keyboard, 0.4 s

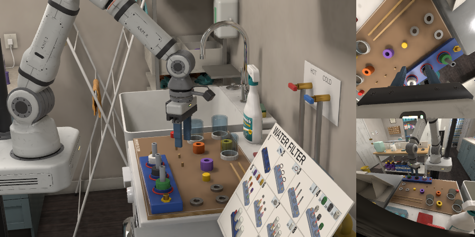R -3 557 1419, 0 100 -1, -42 -1 -91, 50. Base. Camera 708, -1 33 94, 100 3 0

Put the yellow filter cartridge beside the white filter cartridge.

> d55 w94 e8
